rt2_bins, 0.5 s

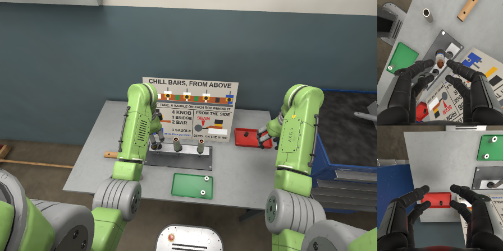R 473 -288 1024, 0 0 -100, -1 100 0, 40, tips 18 -28 147, 18 28 147, -18 28 146, -18 -28 146. L 487 188 982, 0 0 -100, 83 56 0, 24, tips 19 20 147, 18 -20 146, -18 -20 147, -18 20 147. Base. Head 5 55. Camera 105 6 1636, 57 5 -82, 9 -100 0

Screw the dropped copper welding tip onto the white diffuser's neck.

0 128 128 128 128 128 128 174 128 128 128 128 128 128 128 128 128 128 128 128 131 132 128 128 128 204 206 128 128 128 128 128 128 128 128 128 128 128 128 128 128 128 128 128
